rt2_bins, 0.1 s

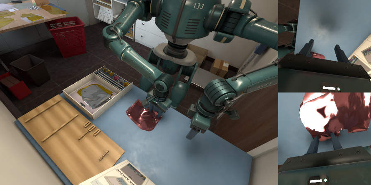R 413 60 801, -1 0 -100, -26 -97 0, 40. L 483 227 903, 1 1 -100, 100 -1 1, 70. Base. Camera 820 120 1371, -63 -25 -74, -45 89 8

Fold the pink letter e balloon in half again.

0 129 127 134 128 128 128 69 128 128 128 128 128 128 92 128 128 128
